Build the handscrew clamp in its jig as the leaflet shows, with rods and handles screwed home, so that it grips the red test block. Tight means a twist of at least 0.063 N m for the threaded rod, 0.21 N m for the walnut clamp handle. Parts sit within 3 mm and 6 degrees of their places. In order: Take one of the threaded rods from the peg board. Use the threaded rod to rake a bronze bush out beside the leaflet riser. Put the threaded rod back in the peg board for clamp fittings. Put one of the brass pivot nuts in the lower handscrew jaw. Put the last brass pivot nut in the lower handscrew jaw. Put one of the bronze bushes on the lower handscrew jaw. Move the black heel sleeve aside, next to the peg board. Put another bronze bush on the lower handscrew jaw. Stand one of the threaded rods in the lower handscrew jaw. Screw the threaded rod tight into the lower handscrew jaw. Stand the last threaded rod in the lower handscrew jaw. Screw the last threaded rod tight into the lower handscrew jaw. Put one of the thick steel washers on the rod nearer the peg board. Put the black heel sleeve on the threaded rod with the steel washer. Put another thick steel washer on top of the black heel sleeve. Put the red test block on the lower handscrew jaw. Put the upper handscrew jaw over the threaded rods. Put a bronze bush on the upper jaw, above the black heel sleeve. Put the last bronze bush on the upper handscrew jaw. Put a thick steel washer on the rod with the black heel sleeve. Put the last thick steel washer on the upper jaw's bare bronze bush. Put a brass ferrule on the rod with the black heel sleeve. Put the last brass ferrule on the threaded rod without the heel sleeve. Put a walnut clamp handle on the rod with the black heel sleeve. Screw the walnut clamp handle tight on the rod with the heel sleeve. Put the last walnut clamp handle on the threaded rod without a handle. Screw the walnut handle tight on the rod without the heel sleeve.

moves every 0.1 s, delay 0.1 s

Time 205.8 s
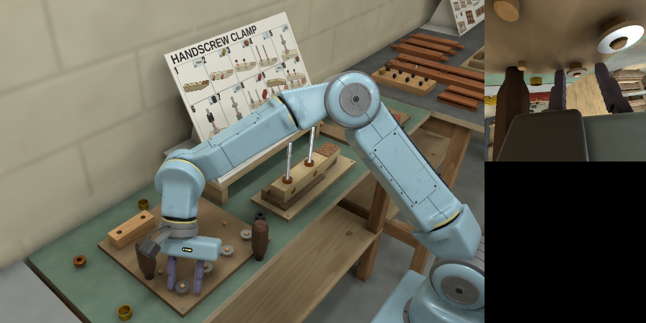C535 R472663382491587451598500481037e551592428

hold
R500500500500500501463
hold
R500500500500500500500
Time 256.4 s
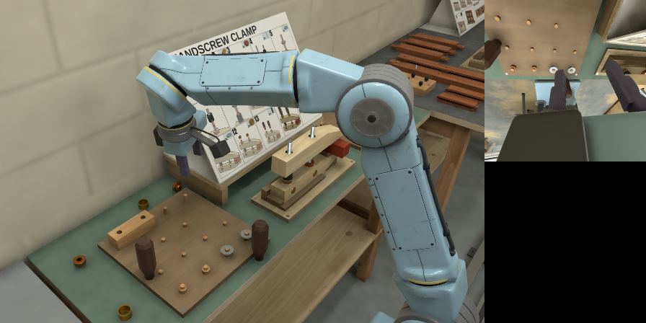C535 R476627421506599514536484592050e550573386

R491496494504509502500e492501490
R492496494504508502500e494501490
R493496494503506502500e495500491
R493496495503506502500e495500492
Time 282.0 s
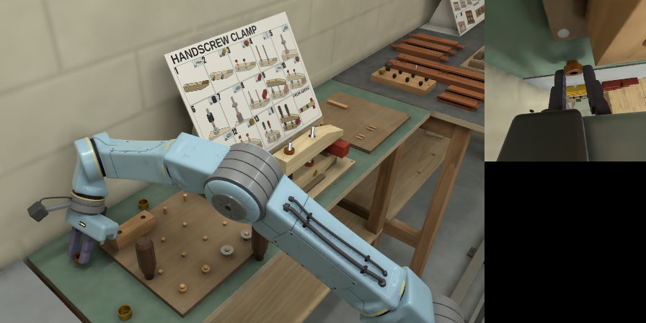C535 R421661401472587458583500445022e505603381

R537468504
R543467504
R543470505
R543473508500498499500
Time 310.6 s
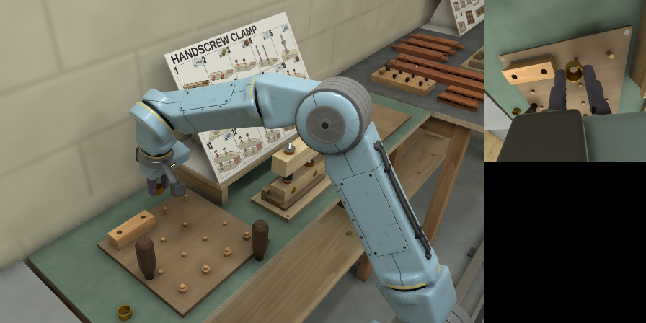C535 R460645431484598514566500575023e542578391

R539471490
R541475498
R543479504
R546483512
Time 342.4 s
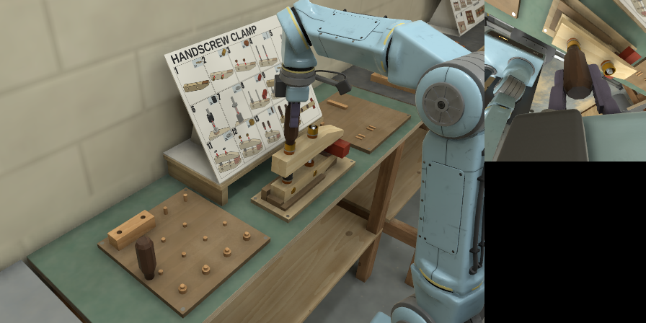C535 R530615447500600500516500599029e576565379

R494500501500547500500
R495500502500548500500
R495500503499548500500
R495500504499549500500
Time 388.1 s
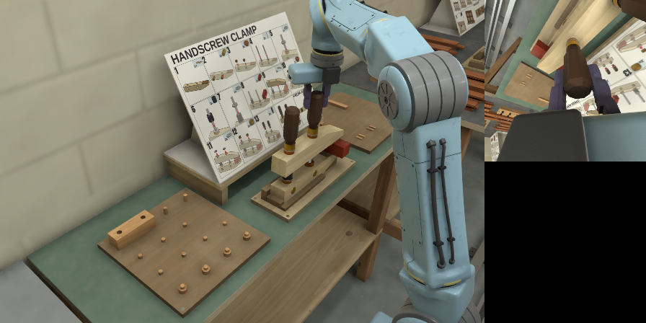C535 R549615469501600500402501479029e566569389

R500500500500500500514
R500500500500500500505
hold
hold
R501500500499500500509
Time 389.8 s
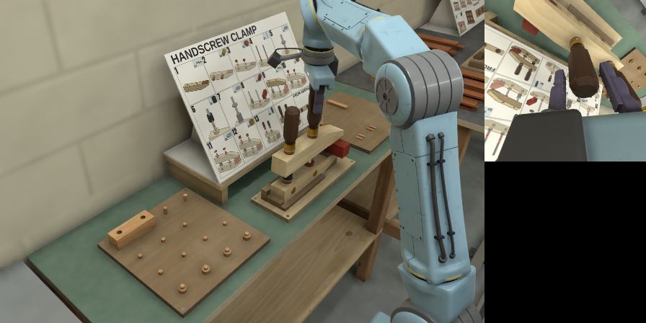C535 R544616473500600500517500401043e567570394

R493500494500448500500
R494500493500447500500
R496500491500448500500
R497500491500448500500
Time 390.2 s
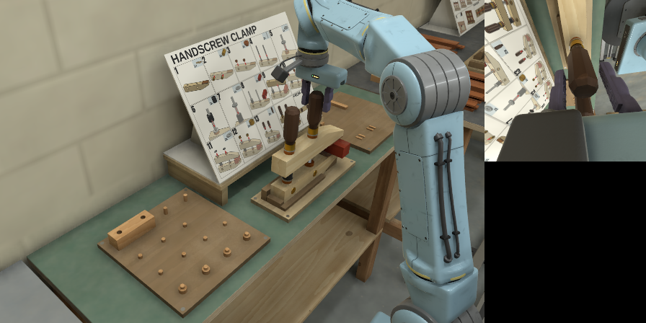C535 R541615470500600500584500445043e569569393

R499500490500447500500
R501500491500449500500
R503500492500451500500
R505500492500451500500
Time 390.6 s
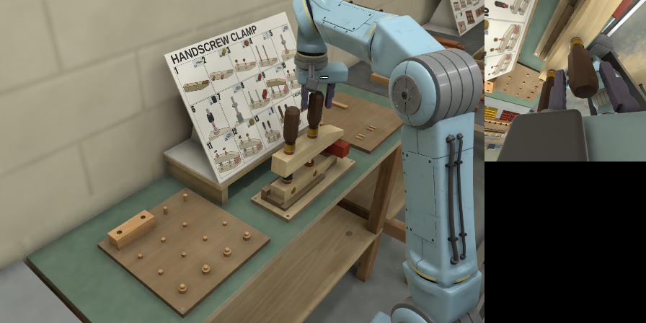C535 R540616466500600500598500521043e572568390

R505500493500451500500
R506500495500451500500
R507500496500452500500
R509499497500452501500
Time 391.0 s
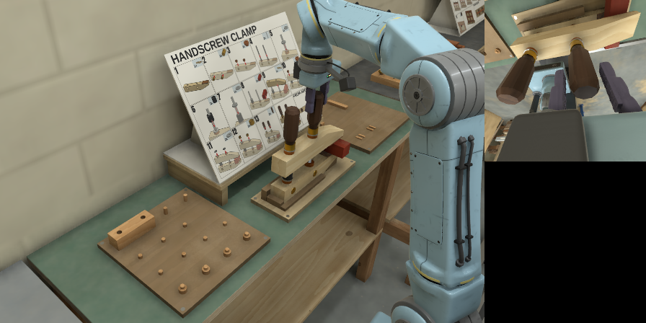C535 R542616463501600500558500581043e575567388

R508500499500454501500
R508500500500453500500
R508500502500454500500
R508500503500454500500
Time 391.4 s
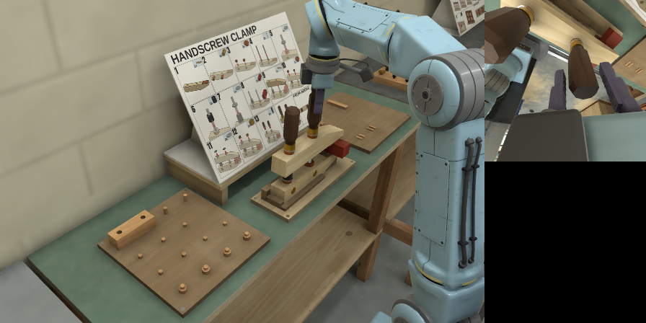C535 R546616463500600500481500598043e577566387

R507500505500454500500
R505500505500454500500
R503500506500462500495
R499500505500480500500
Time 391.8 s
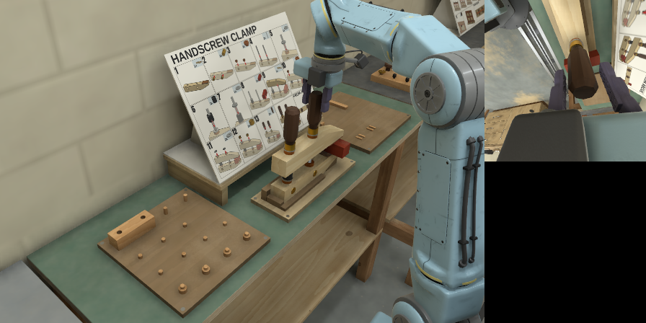C535 R549616465501600500428500569043e578567388

R497500504500494500460
hold
hold
hold
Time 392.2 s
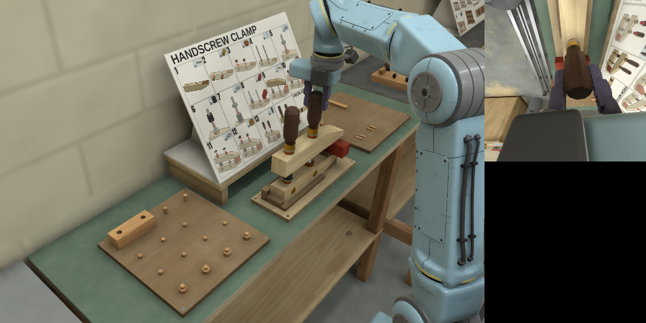C535 R548616466501600500416500554029e578567389

R499500499500508500500
R498500497500527500500
R496500496500542500500
R495500496500547500500
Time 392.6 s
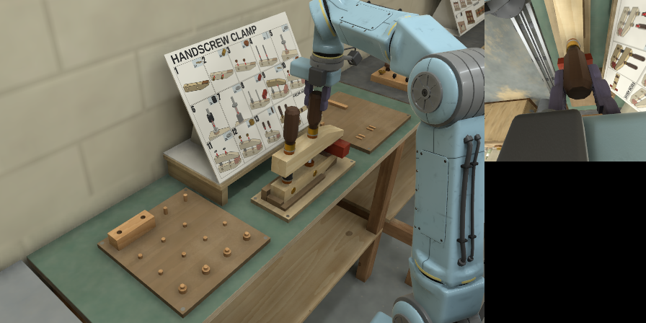C535 R548616466500600500428500569029e577567389

R495500497500547500500
R494500498500549500500
R494500499500549500500
R494500500500549500500
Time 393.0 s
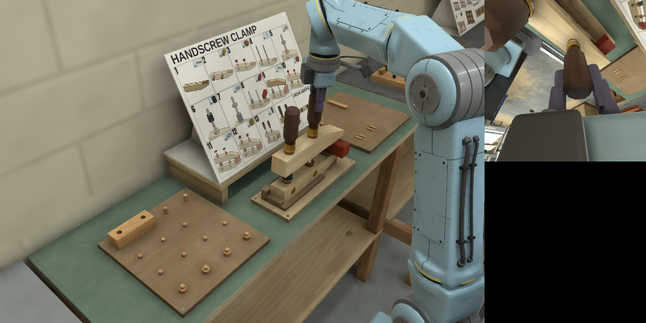C535 R546616464500600500491500600029e576567388

R494500501500548500500
R495500502500547500500
R495500503500548500500
R496500504500549500500
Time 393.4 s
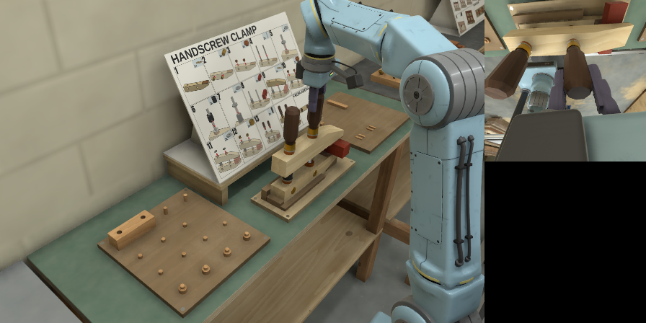C535 R543616465500600500561500580029e574567388

R496500505499550499500
R497500505499550499500
R498500505500550500500
R500500505500550500500
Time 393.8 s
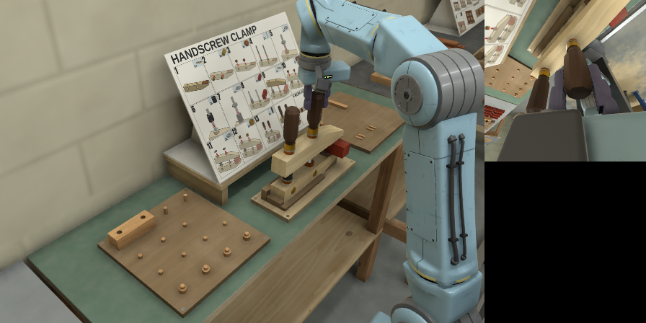C535 R542616467500600500599500517029e572568390

R500500506499551500500
R502500506499552500500
R503500505499553500500
R504500504499553500500
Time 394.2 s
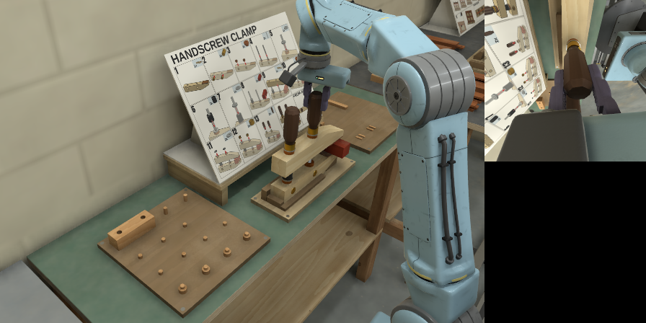C535 R542616470500600500582500443029e569569392

R505500503499552500500
R506500502499553500500
R506500501499553500500
R506500500499551500500
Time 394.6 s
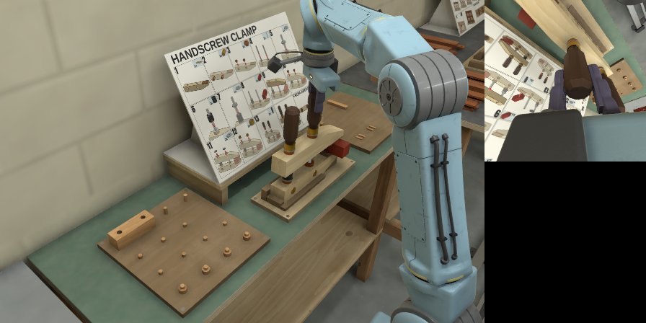C535 R544616471500600501515501401029e567569392

R506500499499551500500
R506500498499550500500
R505500497499550500500e502499497
R505500496499550501500e502499496
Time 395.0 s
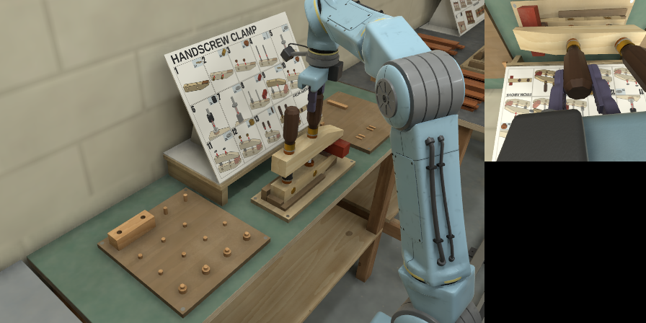C535 R547616471501600500442501419029e566569391

R504500495499551501500e500499494
R502500495500540500500
R501500498500518500500
hold
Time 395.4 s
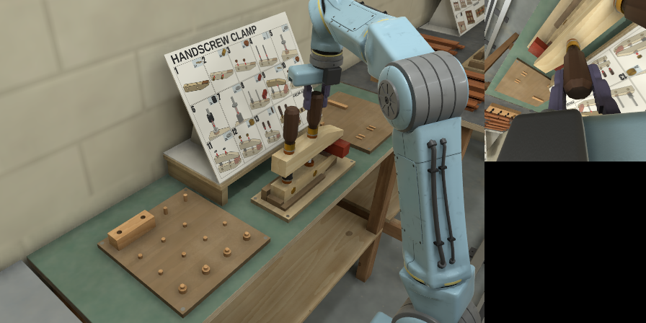C535 R548616469501600501403501476029e566569389

hold
hold
R501500501499500501514
R501500501499500501505
R500500500
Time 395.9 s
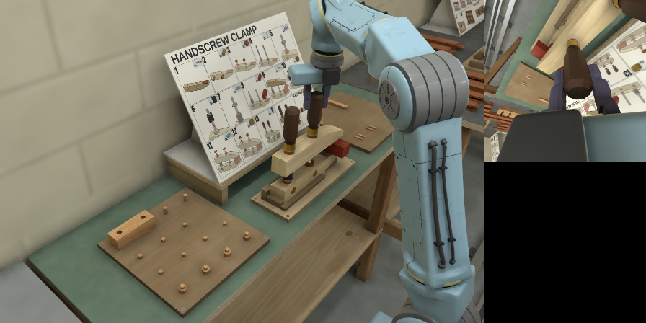C535 R549616469500600500402500479030e566569389

R499500499500500500500
R501500500500500500509
R504500501
R504500503500489500500
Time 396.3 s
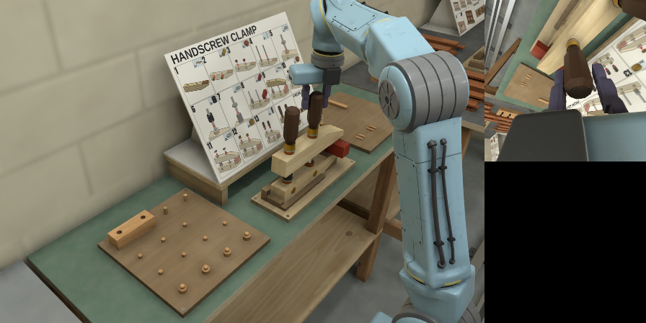C535 R549616469500600500402500479034e566569389

R500500505500470500500
R497500507501456500500
R495500507501451500500
R493500505500450500500
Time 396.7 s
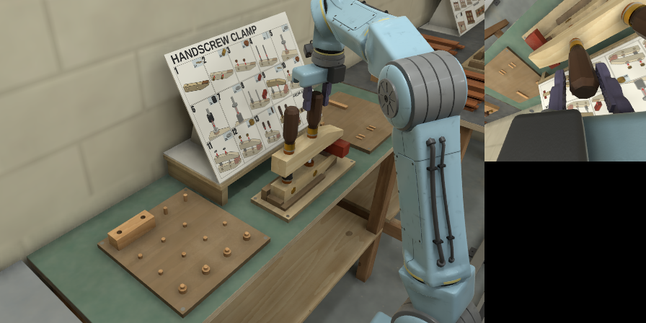C535 R549616471500600501423500436043e567569391

R491500504500448500500
R491500503500449500500
R491500501500447500500
R491500499500448500500
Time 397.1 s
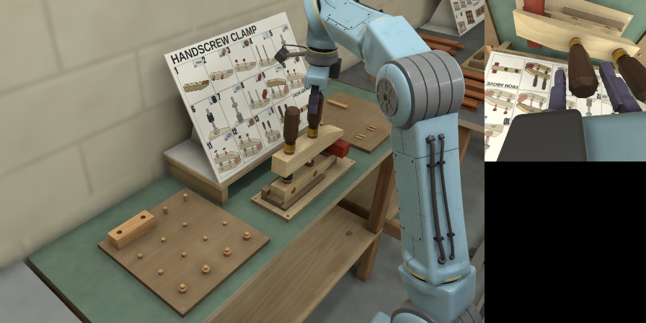C535 R546616473500600500482500402043e567570393

R491500496500448500500
R491500495500448500500
R493500494500447500500
R495500493500447500500
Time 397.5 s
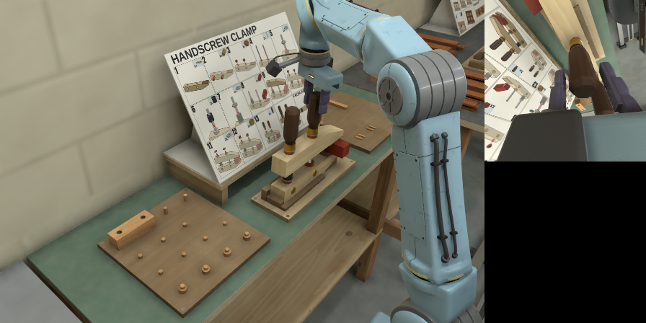C535 R542616472500600500558500419043e568570394

R496500491500447500500
R498500490500447500500
R499500491500448500500
R501500491500449500500
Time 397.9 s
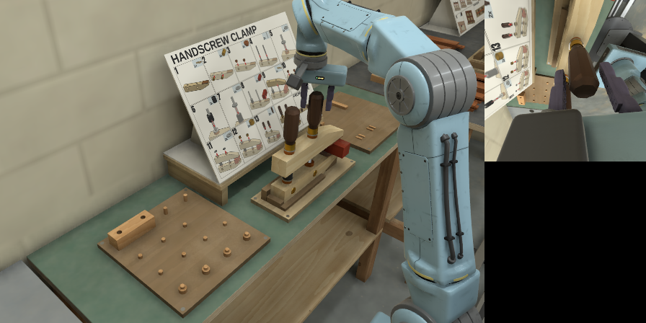C535 R540616468500600500599500486043e571569392

R503500491500451500500
R505499492500452500500
R506500494500451500500
R507500495500451500500
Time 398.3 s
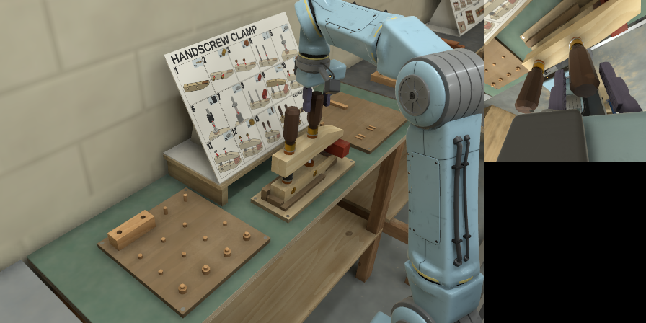C535 R541616464500600500581500558043e574568389

R508500496500452501500
R508500498500453500500
R508500499500453500500
R508500500500453500500
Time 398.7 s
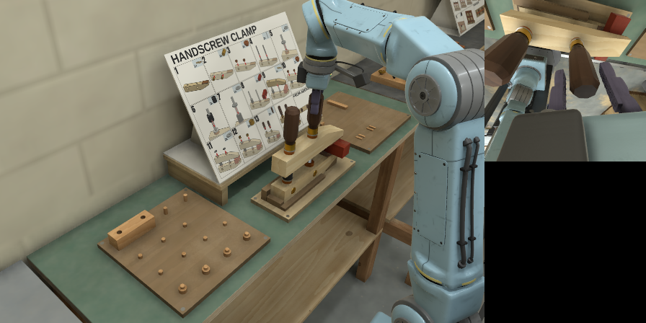C535 R545616463501600500512500599043e577567386

R508500502500455500500
R507500504500454500500
R507500505500453501500
R506500506500454501500
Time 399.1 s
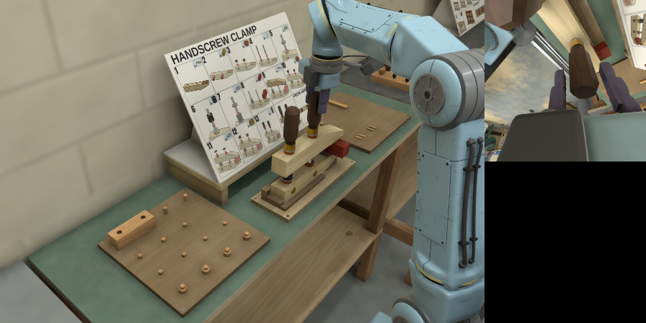C535 R548616464501600500453500588043e578567387

R502500506500465500495
R498500505500483500500
R496500503500496500460
hold
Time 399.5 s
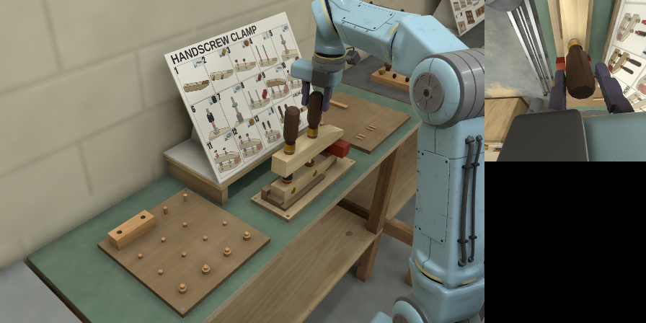C535 R549616466500600500416500555038e578567389

hold
hold
R499500498500511500500
R498500496500530500500
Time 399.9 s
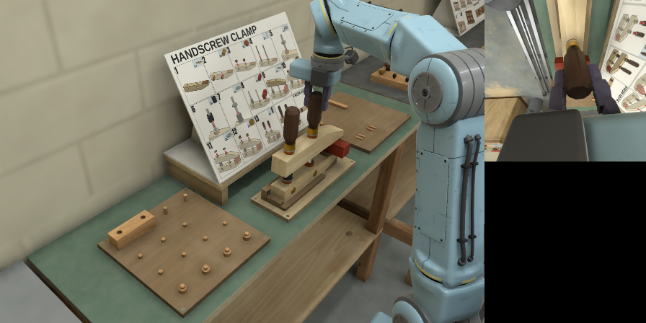C535 R548616466500600500416500555029e578567389

R496500496500543500500
R495500496499548500500
R494500497500549500500
R494500498500548500500
